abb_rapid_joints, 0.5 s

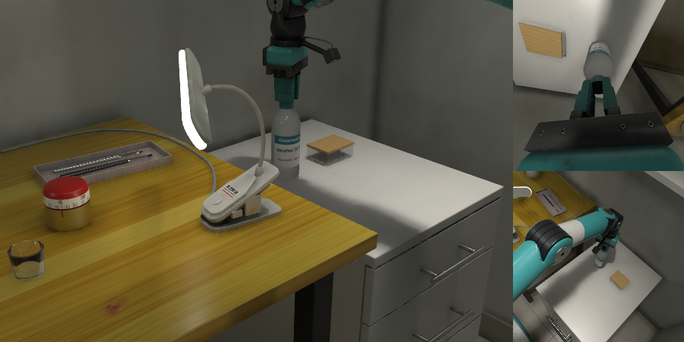R joints -3 65 55 0 60 159, 849 -72 180, 0 0 -100, -40 92 0, 16. Torso joints 579. Camera -65 829 588, 68 -61 -41, -67 -75 0
MoveAbsJ [-2.7,65.4,54.5,0.1,60.1,159.1], vmax, fine, tool0;
g_MoveTo 15.9;
Set_torso [579.1];

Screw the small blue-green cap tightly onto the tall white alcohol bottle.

MoveAbsJ [-2.6,58.7,59.4,0.0,61.9,159.4], vmax, fine, tool0;
g_MoveTo 64.1;
